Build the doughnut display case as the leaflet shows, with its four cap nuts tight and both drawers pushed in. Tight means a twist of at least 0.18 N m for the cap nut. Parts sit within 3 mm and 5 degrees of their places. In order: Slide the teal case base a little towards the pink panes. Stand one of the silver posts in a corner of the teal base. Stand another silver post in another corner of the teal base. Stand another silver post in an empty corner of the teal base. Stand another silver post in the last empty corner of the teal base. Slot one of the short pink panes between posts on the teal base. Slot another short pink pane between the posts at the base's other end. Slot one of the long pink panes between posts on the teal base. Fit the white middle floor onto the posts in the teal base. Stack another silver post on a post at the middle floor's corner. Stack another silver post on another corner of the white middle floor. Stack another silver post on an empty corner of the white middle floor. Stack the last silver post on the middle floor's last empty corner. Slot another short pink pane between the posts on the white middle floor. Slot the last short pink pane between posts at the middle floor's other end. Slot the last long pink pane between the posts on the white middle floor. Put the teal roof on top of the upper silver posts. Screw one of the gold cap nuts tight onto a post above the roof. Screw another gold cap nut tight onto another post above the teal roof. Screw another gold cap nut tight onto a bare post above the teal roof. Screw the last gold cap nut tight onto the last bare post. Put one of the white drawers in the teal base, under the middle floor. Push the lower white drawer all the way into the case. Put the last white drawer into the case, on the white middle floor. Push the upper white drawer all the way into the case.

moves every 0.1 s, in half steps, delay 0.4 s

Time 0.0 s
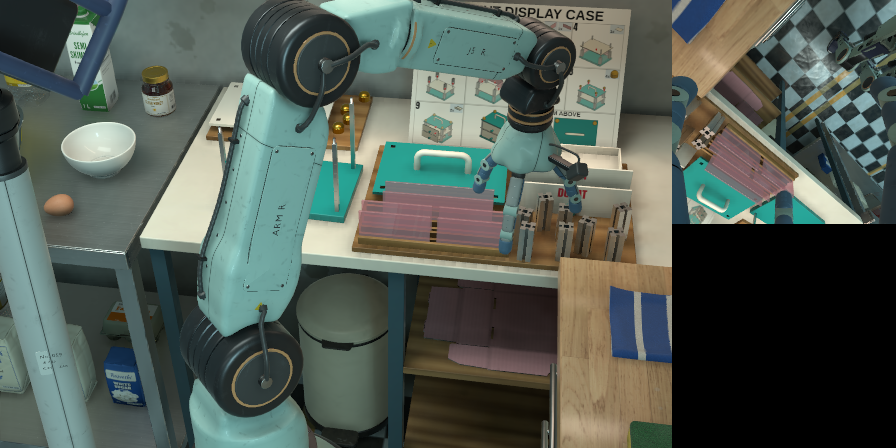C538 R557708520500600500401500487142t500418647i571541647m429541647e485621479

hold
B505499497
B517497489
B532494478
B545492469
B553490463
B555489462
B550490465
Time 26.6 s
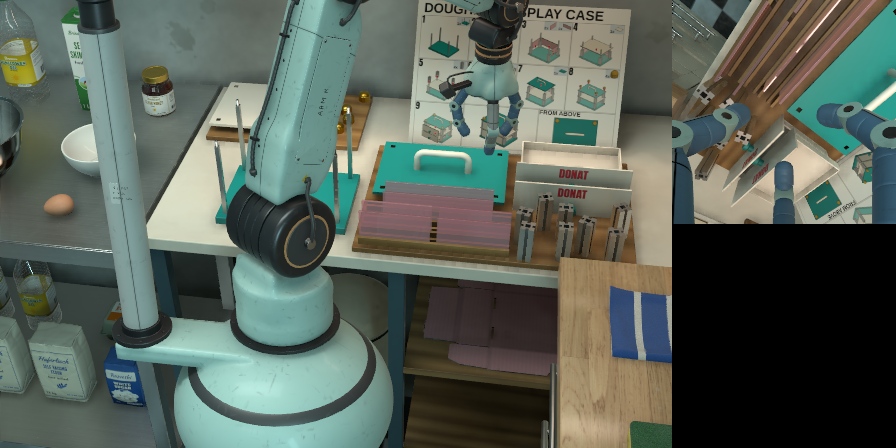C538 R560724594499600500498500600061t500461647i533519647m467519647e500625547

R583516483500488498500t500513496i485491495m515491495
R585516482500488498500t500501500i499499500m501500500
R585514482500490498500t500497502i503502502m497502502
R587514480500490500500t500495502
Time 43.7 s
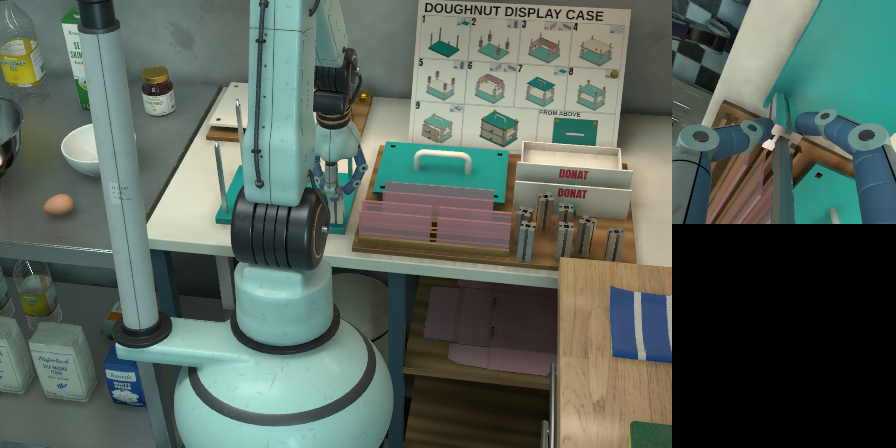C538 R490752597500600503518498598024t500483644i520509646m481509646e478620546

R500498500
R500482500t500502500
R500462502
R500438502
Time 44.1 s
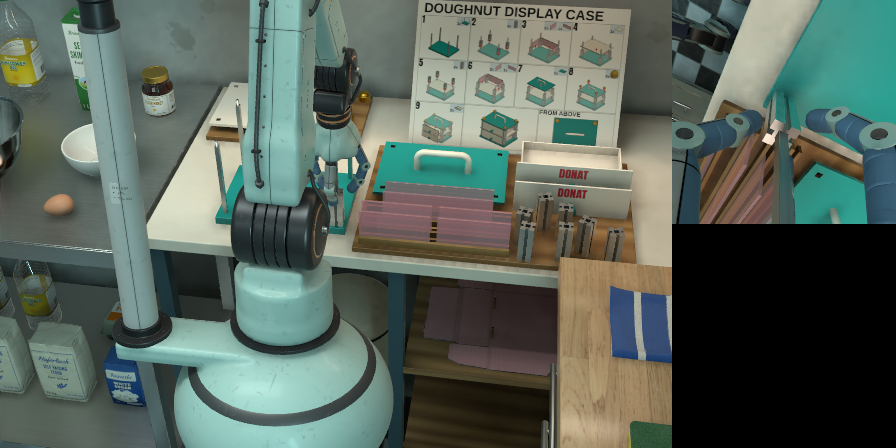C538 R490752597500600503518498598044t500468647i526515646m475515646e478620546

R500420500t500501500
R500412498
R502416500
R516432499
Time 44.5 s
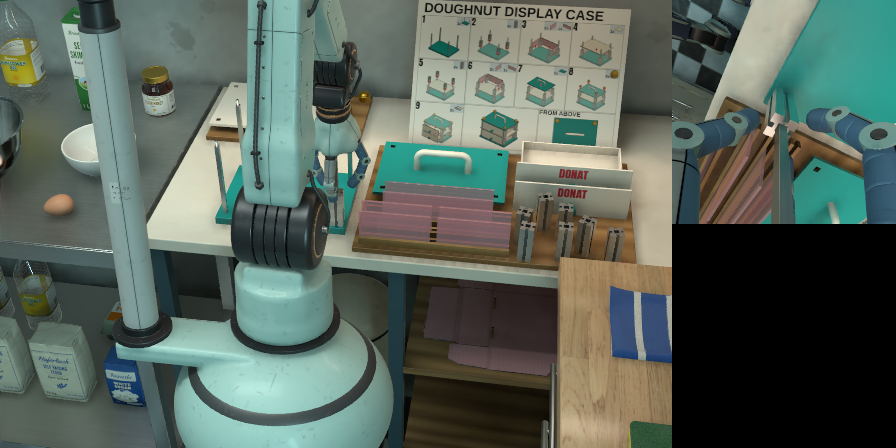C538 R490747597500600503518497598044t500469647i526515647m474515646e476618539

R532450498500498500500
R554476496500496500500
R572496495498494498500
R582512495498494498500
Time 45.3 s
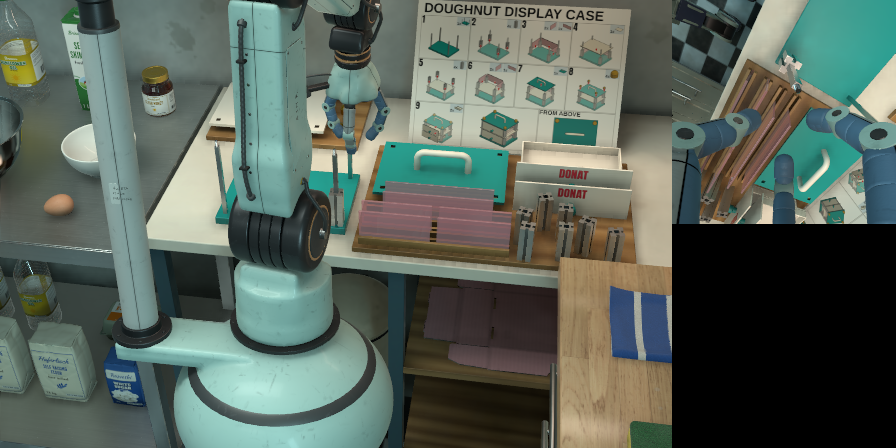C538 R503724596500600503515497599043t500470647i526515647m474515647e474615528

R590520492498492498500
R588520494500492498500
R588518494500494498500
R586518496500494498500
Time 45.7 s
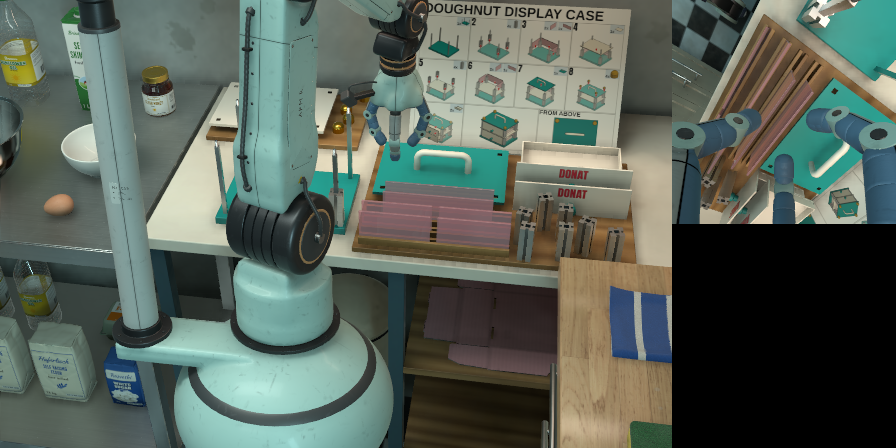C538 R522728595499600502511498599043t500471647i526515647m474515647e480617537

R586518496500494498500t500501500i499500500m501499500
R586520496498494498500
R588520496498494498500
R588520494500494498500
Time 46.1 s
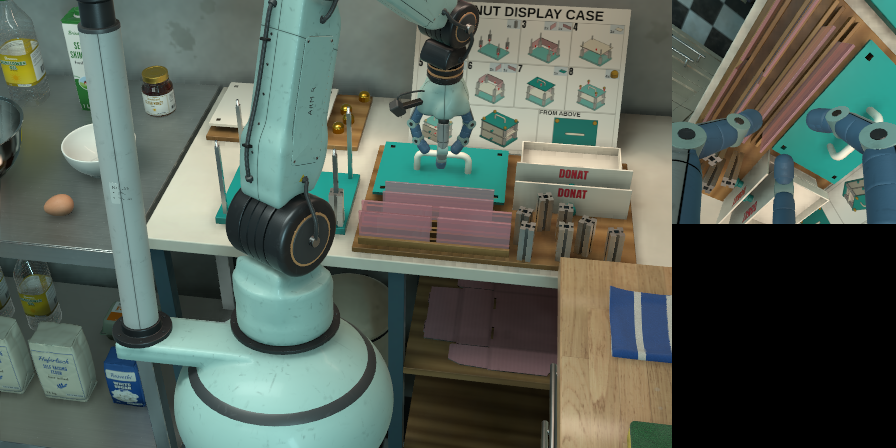C538 R541732594499600502505498600042t500471647i526515647m474515647e490621544

R588518494500494496500
R586518494500492496500
R582522495500492498500
R568532496
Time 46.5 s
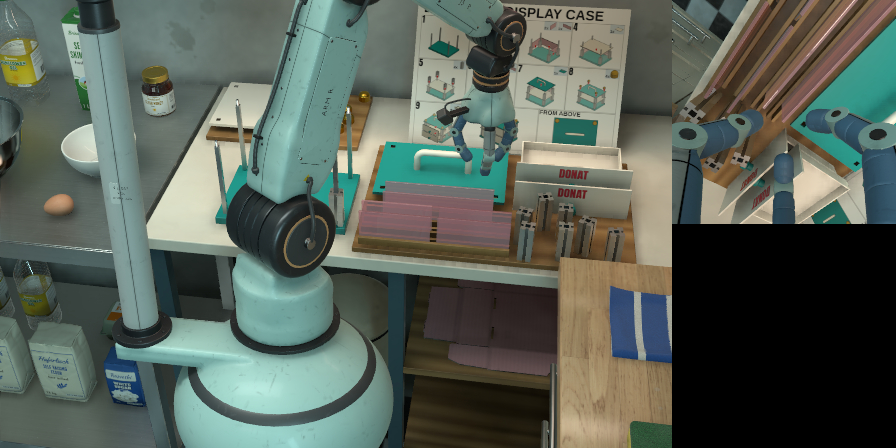C538 R560736593499600501501499600041t500472647i525514646m475514646e503627550

R552546499500496498500
R530556500
R512558499
R502550498
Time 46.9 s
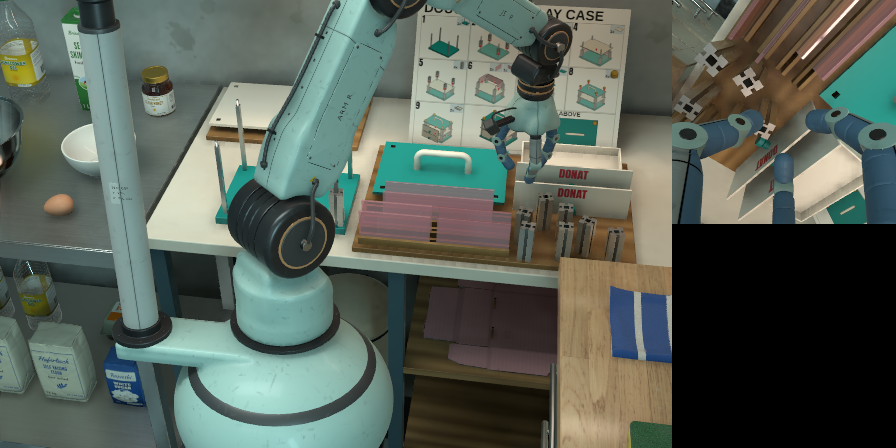C538 R578740591500600501495499600040t500472647i525514646m475514646e515634553

R500536500
R498518500
hold
R500500500
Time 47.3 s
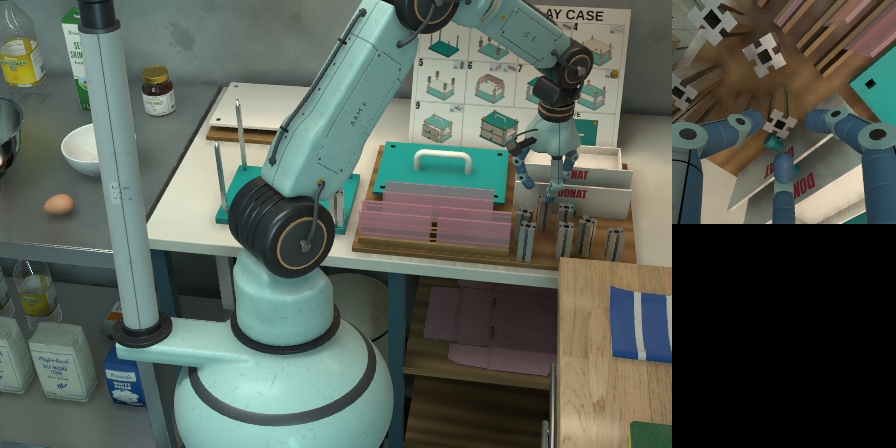C538 R583752591500600500494500600040t500472647i525514646m475514646e521640556

Rt500506500i495497500m505497500
Rt500512500i490494500m510494500
Rt500512500i490494500m510494500
Rt500506500i494496500m505498500
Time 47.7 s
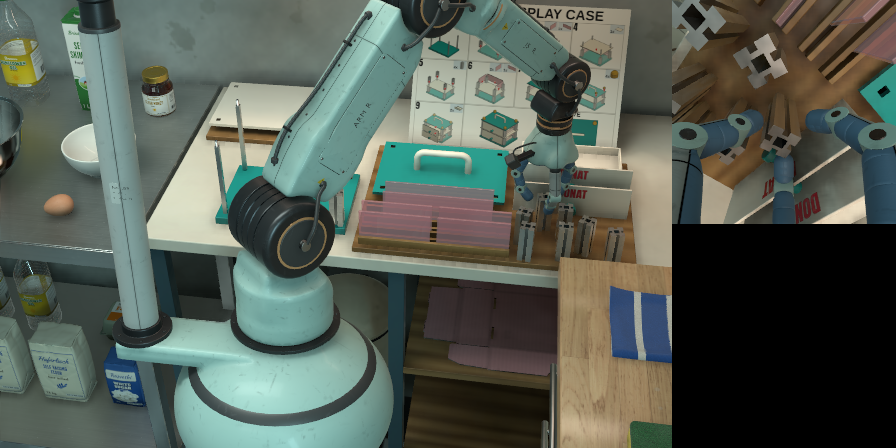C538 R583755591500600501494499600040t500472647i525514646m475514646e522641557

Rt500503498i495497497m505498497
Rt500510494i486492491m515492491
Rt500517490i477488485m523487485
Rt500518490i476488485m524487485
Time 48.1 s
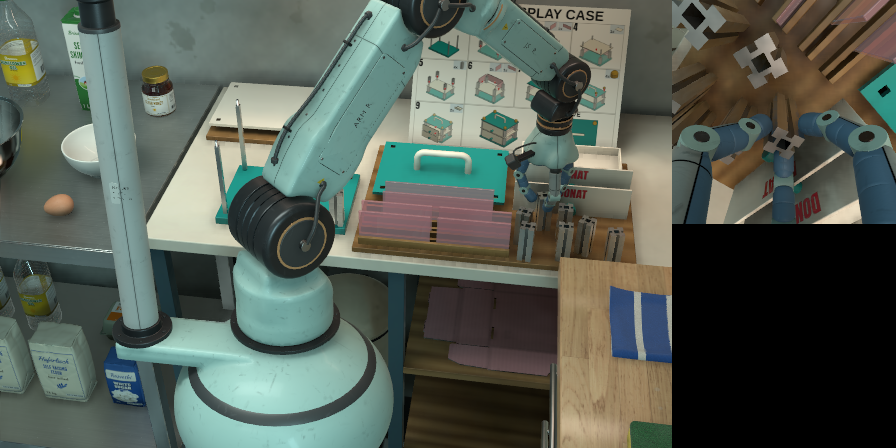C538 R583755591501600501494499600024t500482648i518511648m482510648e522641557

hold
hold
Rt500516492
hold
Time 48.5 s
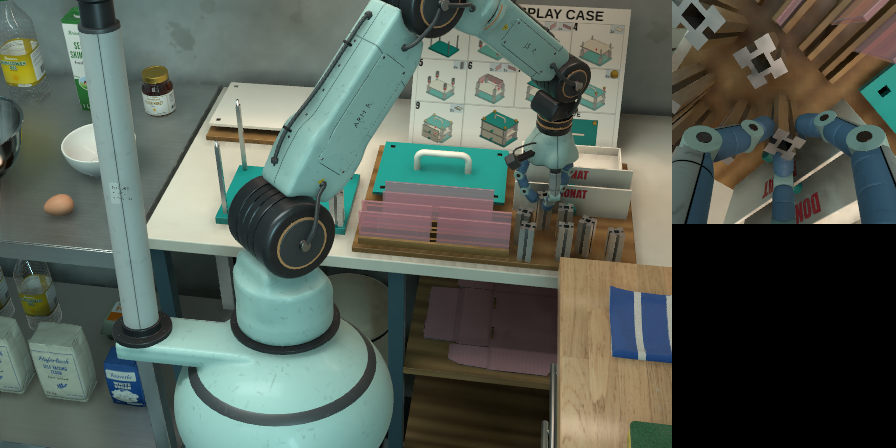C538 R583756591501600501494499600020t500484645i517509646m483509646e522641557

hold
R500482500
R500460500
R500438500
R498422500
R496418500i476489486m524489486
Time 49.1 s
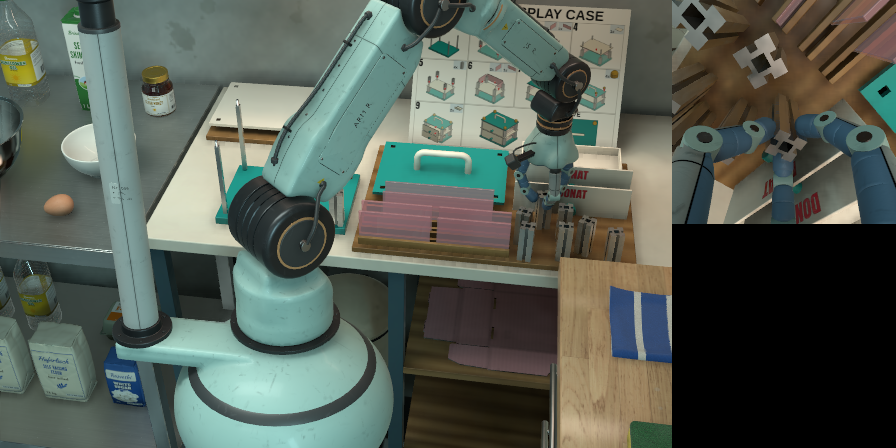C538 R583755591500600501494500600020t500484645i517509646m483509646e522640556

R492422503
R479434509500502500500
R461448517500504502500
R441464524498506502500
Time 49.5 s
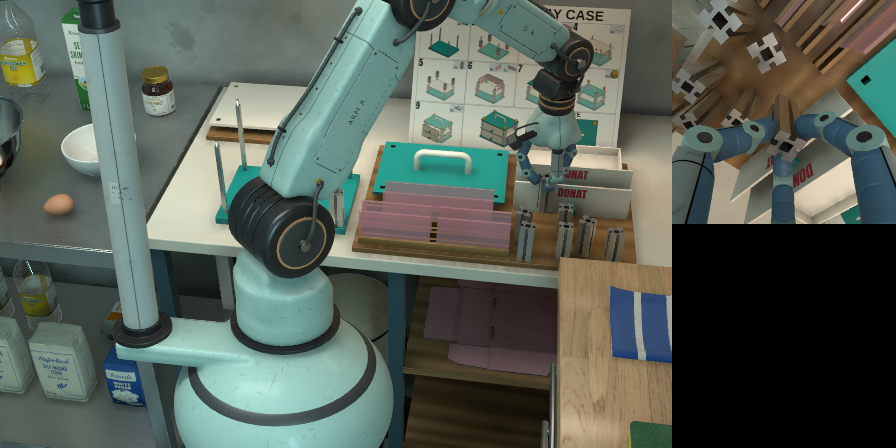C538 R583741591501600501494499600020t500485645i517509646m483509646e516635553

R430476529498506500500
R426480533500506500500t500515492m525489485
R424480533500508500500
R424480533500508502500
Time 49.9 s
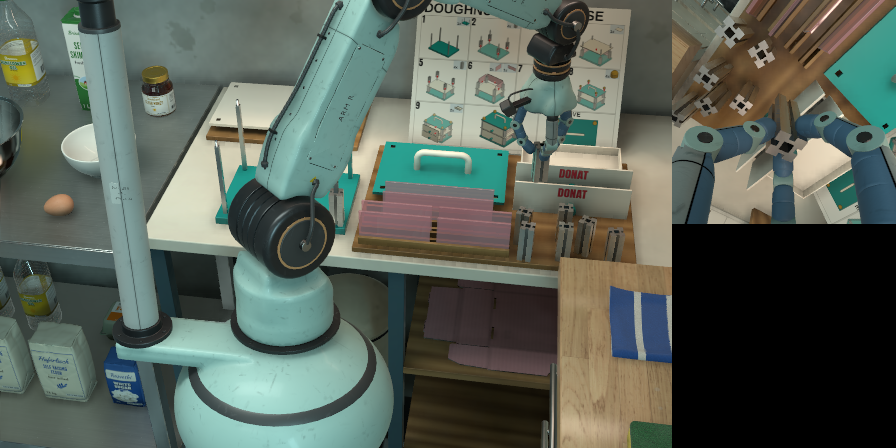C538 R577728594500600501496499600020t500485645i517510646m483509646e508629551

R424480533500506502500
R426480531500506502500i475490485
R424480531500506500500
R424482533500508500500
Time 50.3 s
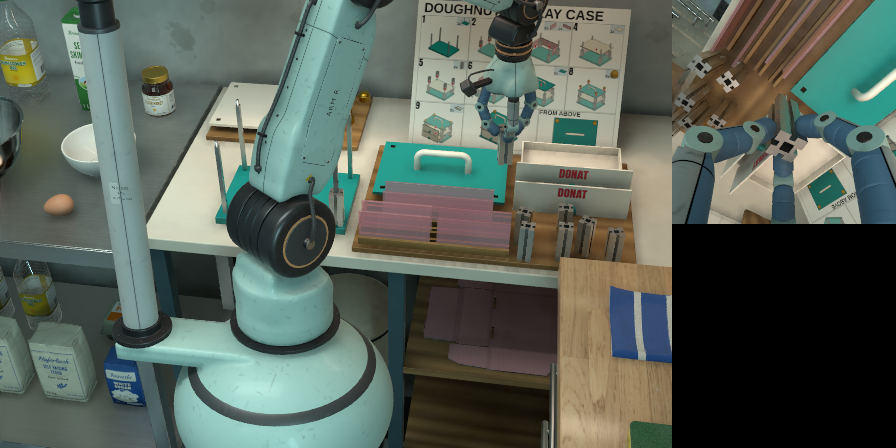C538 R561724601501600500502500600020t500485645i517510646m483509646e498625549

R424482533500508502500
R422480533500506502500t500514493m526490485
R422480531500506502500
R422480531500506502500
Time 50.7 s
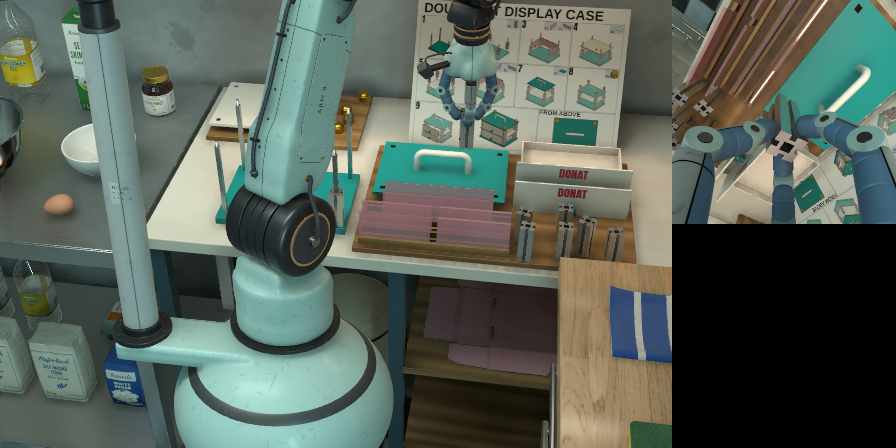C538 R544719608501600500506500600020t500485645i517510646m483509646e490622547

R424482533500506500500
R424482533500508500500
R424482533500508502500
R426486537500506502500
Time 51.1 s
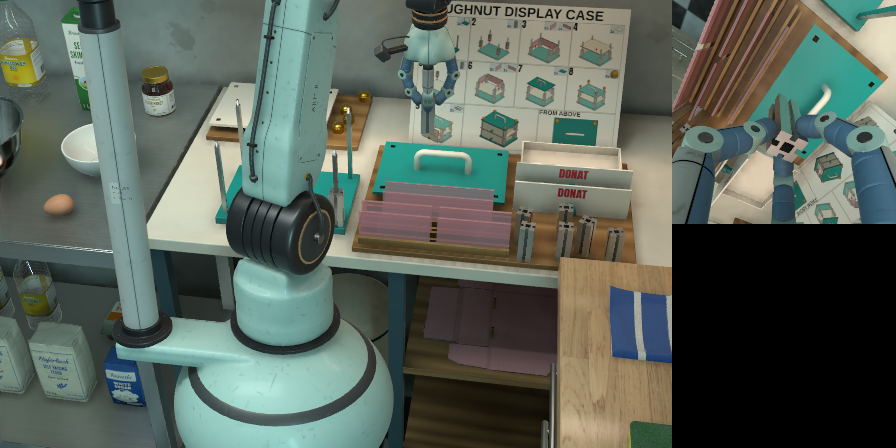C538 R527715615501600500512500599020t500485645i517510646m483509646e484620546

R431492541500506502500
R437500540500506502500
R446504538500506502500
R462506531t500513493i474490485m527490484
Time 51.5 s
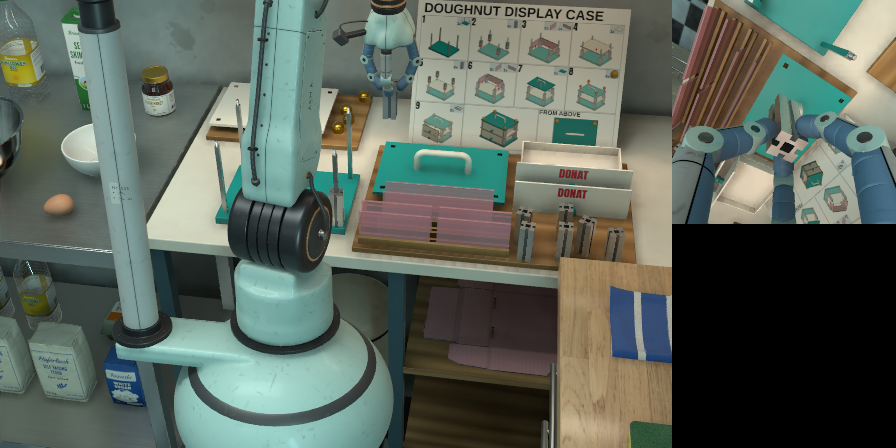C538 R511712622501600499517500599019t500485645i517510646m483509646e480620546

R473504522500502500500
R487502511
hold
R500500500502500502500
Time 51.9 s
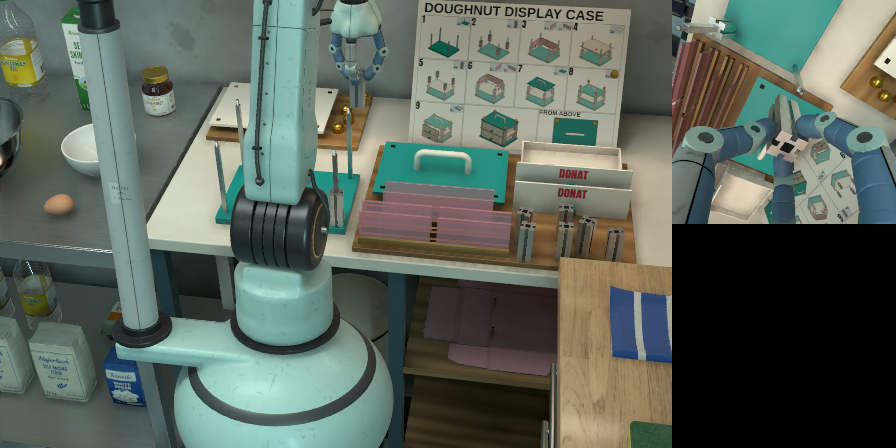C538 R498712630501600499521501598019t500485645i517510646m483509646e479622551

hold
hold
R502502496508494497500
R501504492514490497500t500512494m527491484
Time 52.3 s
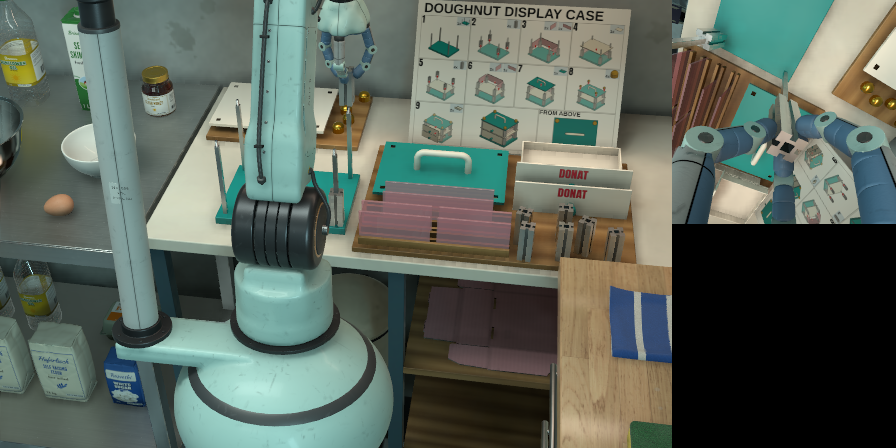C538 R495712632501600499522501598019t500485645i517510646m483509646e479622552

R501502492510492497500
hold
hold
hold
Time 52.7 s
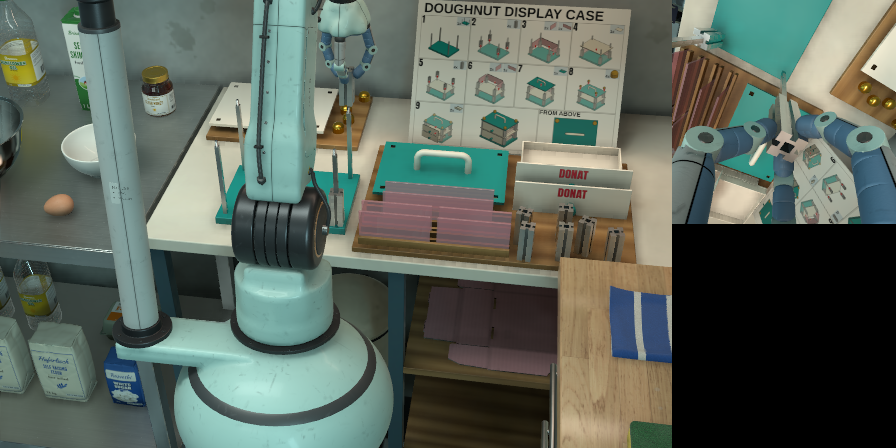C538 R496713632502600503519497598019t500485645i517510646m483509646e478621549

hold
hold
R500502500502502502500
R500506500
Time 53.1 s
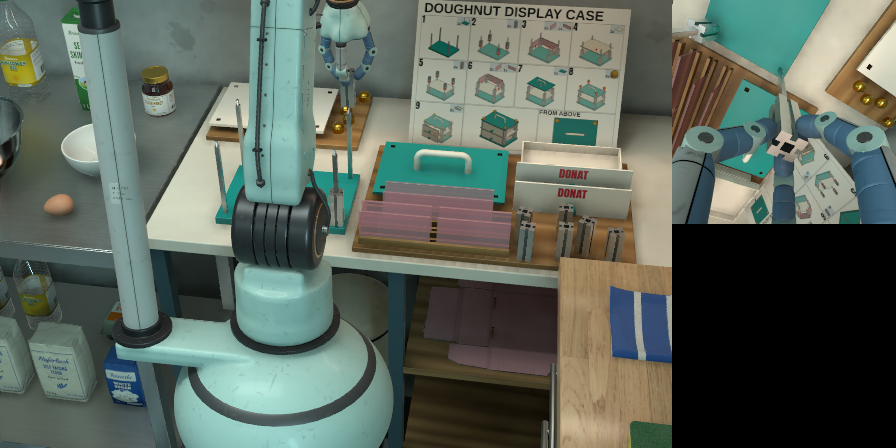C538 R496713632502600506517494598019t500485645i517510646m483510646e478620548

R500508500
R500508500t500511495i474491485
R500510500
R500510500
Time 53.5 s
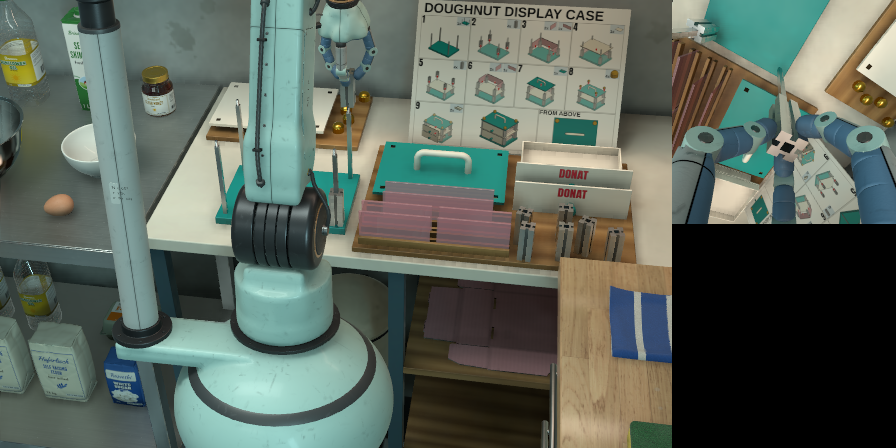C538 R496713631502600507518493598019t500485645i517510646m483510646e478620548

R500508500
R500508500
R500510500
R500510500
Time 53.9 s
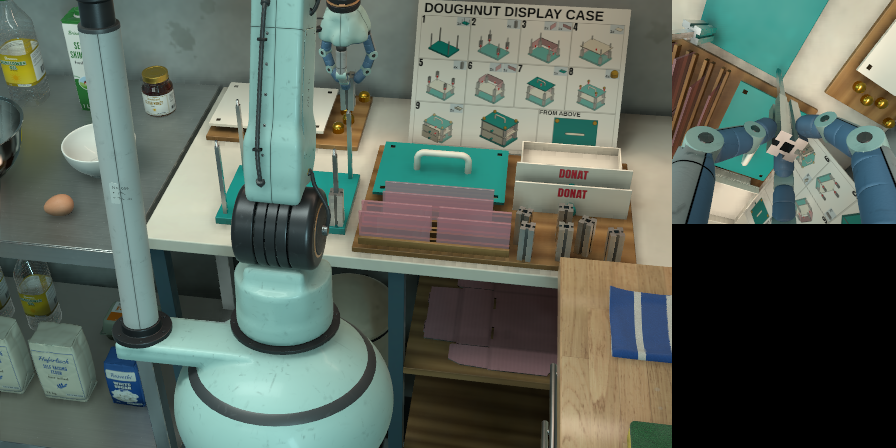C538 R496715631501600507518493598020t500485645i517510646m483510646e478621548

R500508500
R500508500
R500508500
hold
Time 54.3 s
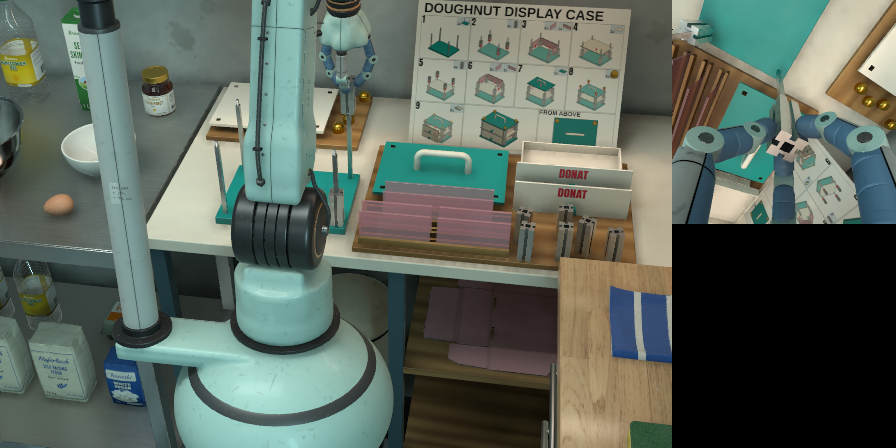C538 R496717632501600507518493598020t500485645i517510646m483510646e478621549

hold
R500500500
Rt500510495i473492484m527492484
R500502500
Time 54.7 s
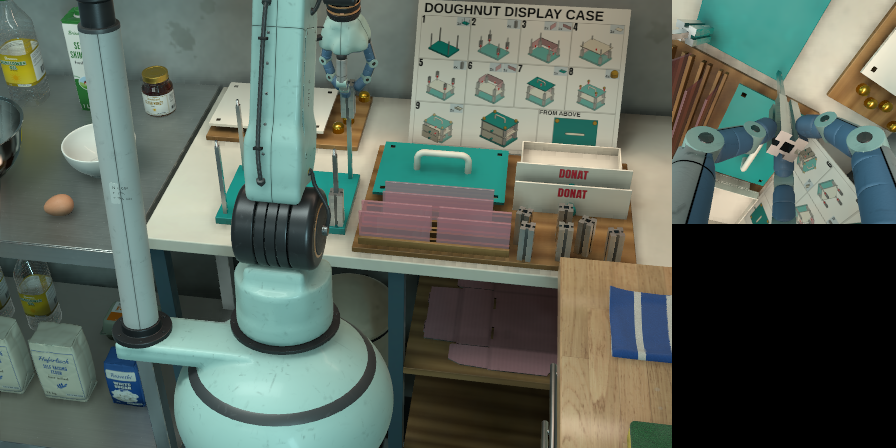C538 R496719632501600507518493598020t500485645i517510646m483510646e478621550

R500508500
R500514500
R500524500
R500530500
R500534500
R500534500
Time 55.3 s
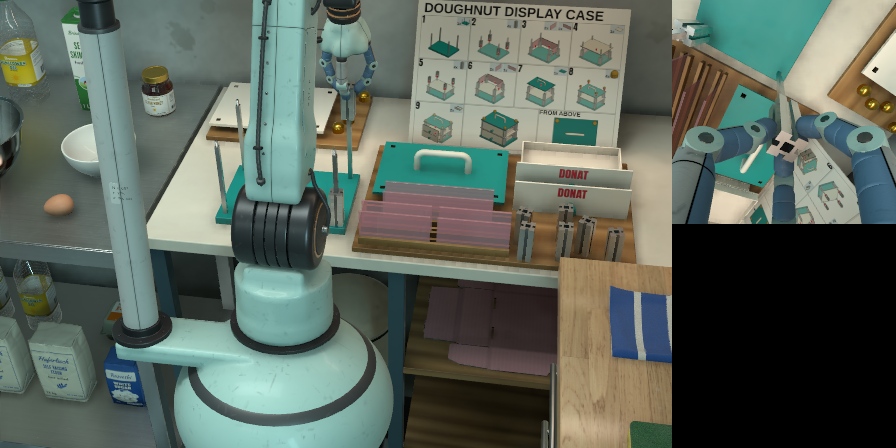C538 R496721631501600507518493598020t500485645i517510646m483510646e478621550

R500536500
R500534500
R500534500
R500534498
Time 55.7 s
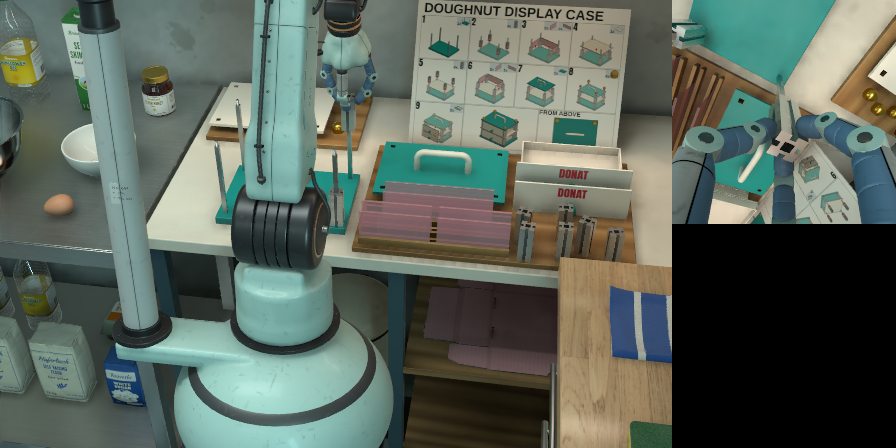C538 R496728631501600507518493598020t500485645i517510646m483510646e479623553

R500534500t500509496m528493484
R500534500
R500536500
R500534500
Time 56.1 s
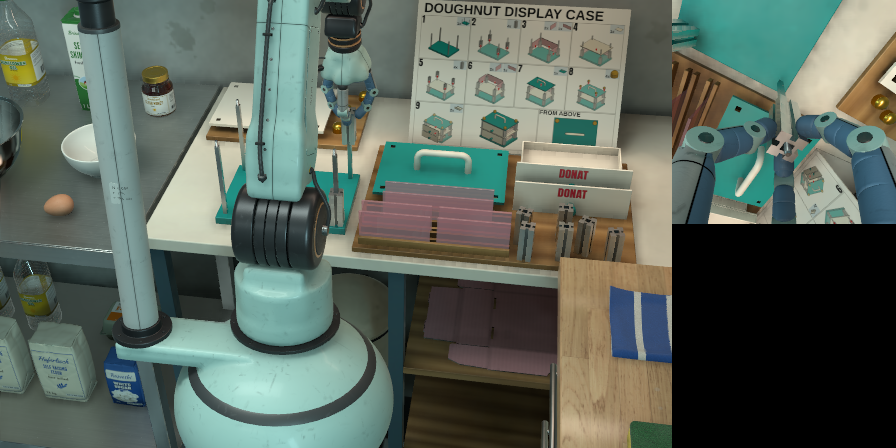C538 R496736631501600507518493598020t500485645i517510646m483510646e480624557

R498534500
R498532500
R500530500
R500528500
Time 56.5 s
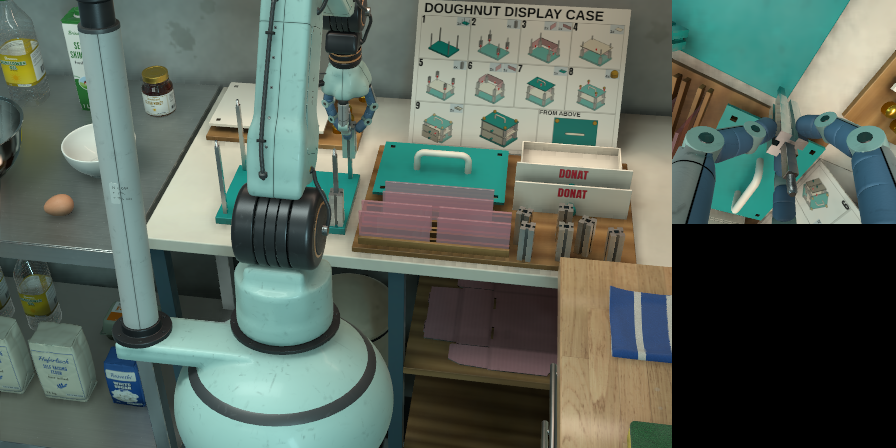C538 R496743631501600507518493598020t500485645i517510646m483510646e481627561

R500520500
R500512500
R500506500
hold
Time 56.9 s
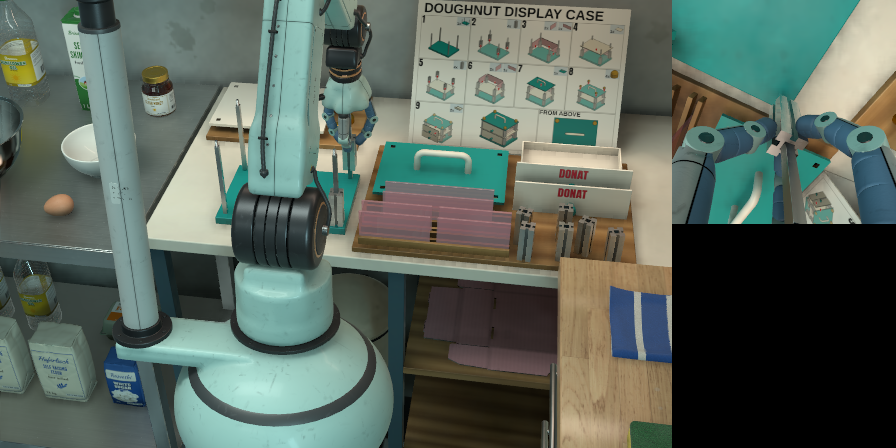C538 R496750632501600507518493598020t500485645i517510646m483510646e481629564

hold
hold
Rt500504498i486495493m515495493
R500498500t500501500i499500500m501500500
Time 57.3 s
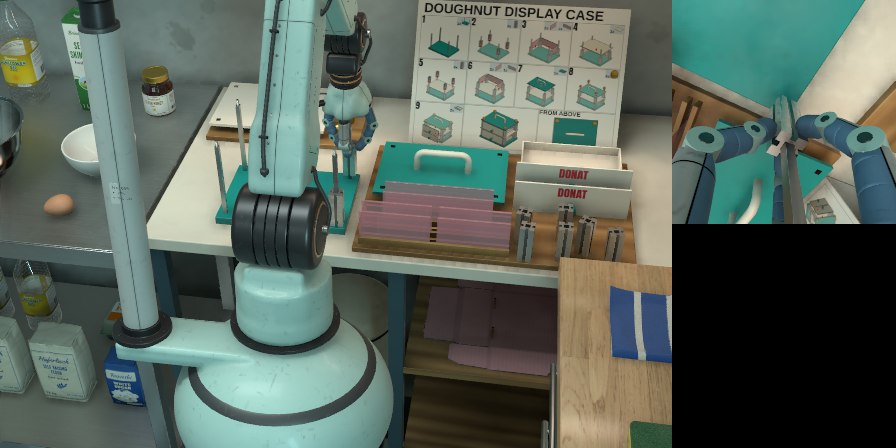C538 R496752631501600507518493598021t500485646i517510646m483510646e482630565

Rt500498500i502501500m498501500
Rt500496500i503502500m497502500
Rt500487500i508505500m492505500
Rt500487501i509505500m491505500
Ri505503500m495503500
hold
R500496500i499499500
R500482500
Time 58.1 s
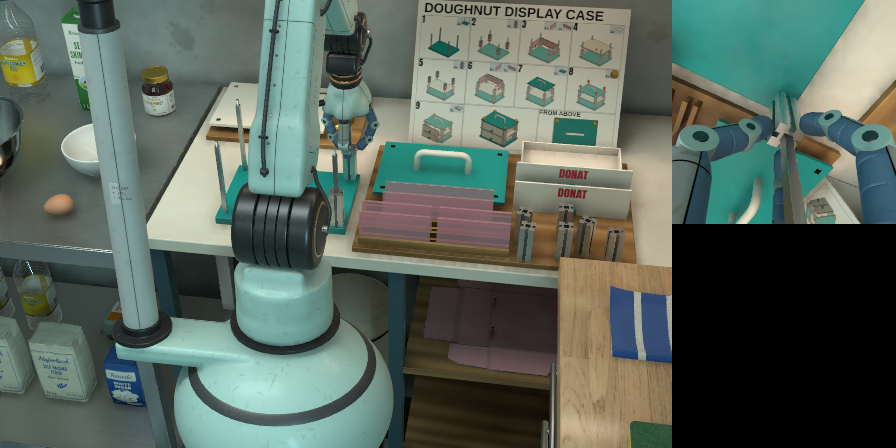C538 R496752631501600507518493598035t500476646i523514646m477513646e482629565

R500462500
R500438500
R502420500
R502414498
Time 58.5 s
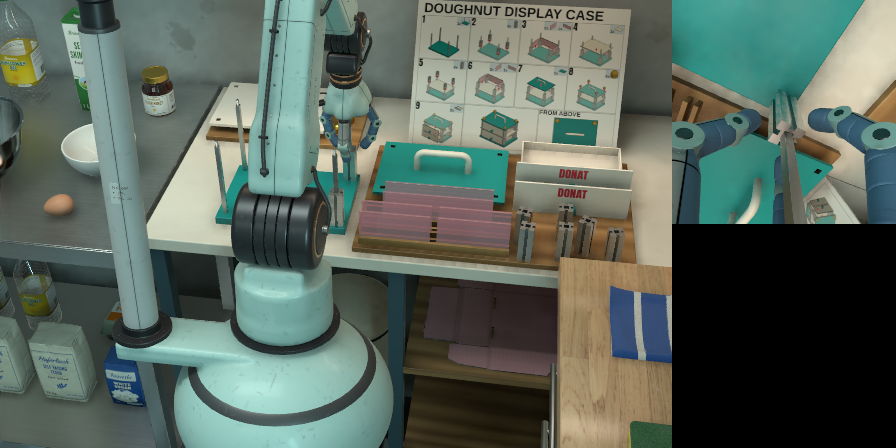C538 R496751631501600507518493598044t500470647i526515646m474515646e481629564

R504416498
R514432493498496500500
R527450486498490500500
R545474479498480500500
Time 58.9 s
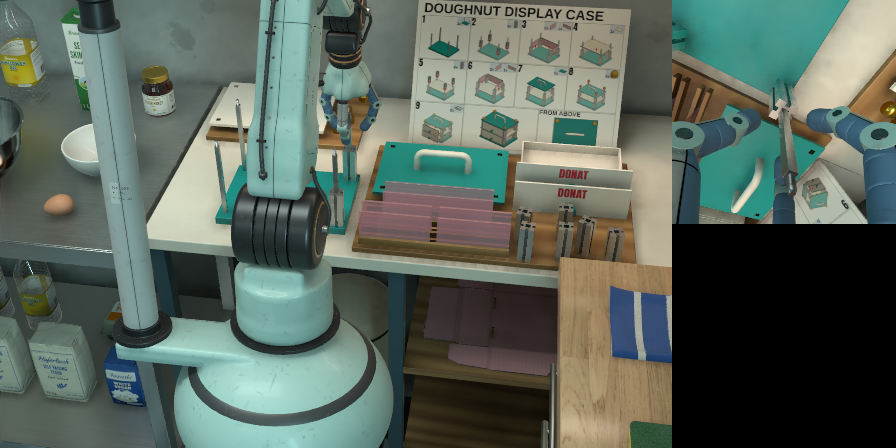C538 R496736631502600507518493598044t500470647i526515646m474515646e480624556

R556496472498472498500t500501500
R562508468498468498500
R566510466498468498500
R566512466498468498500
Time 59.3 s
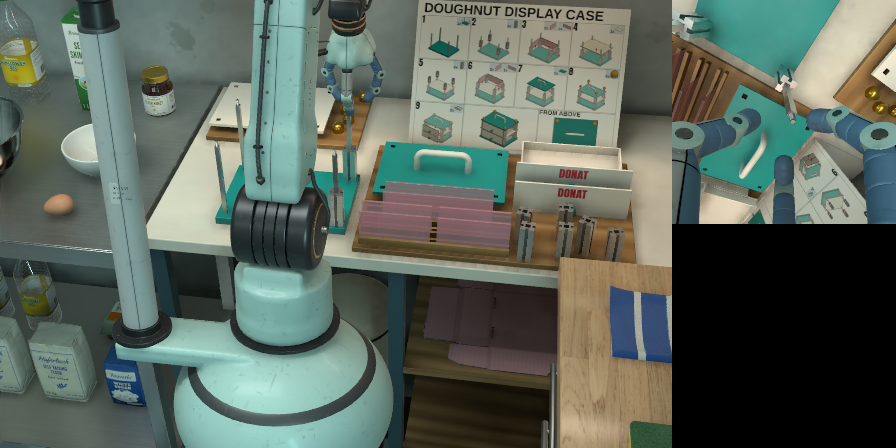C538 R500723629501600507512493599044t500470647i526515646m474515646e480621550

R568514465498468498500
R568514463498468498500
R568512463498468498500t500501500
R568512465498468498500t500499500m501499500
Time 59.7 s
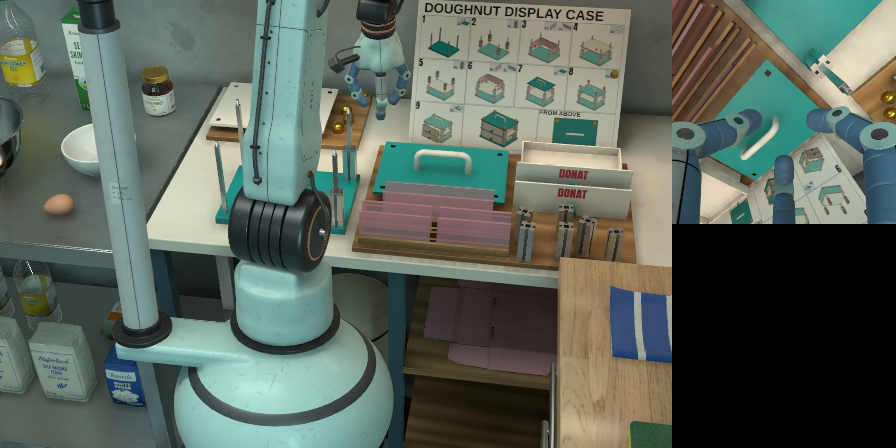C538 R514724622500600506489494599043t500471647i526515646m474515646e483621548

R568514467498468498500t500499500
R568514465498468498500
R566514466500468498500
R568516465500468498500t500501500
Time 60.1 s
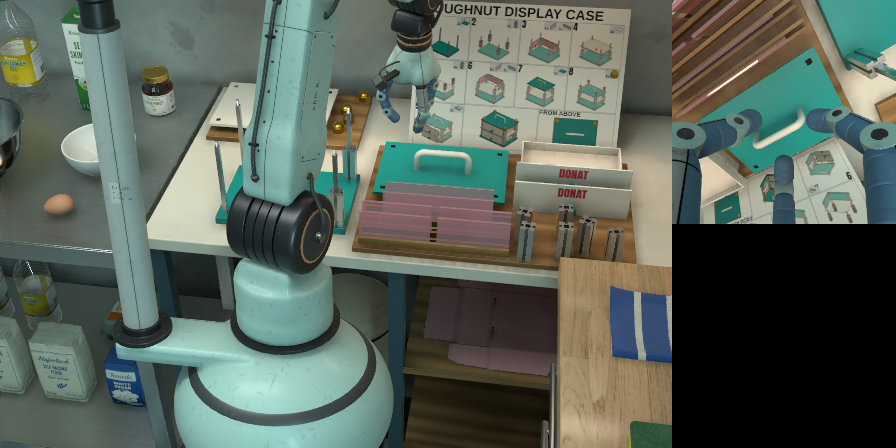C538 R529727614499600505465495594043t500471647i526515646m474515646e488622549

R568514465498468498500
R566514466498468498500t500504499i495497499m505497499
R566514464498468496500t500501500i499500500m501500500
R566514466498468496500t500499500
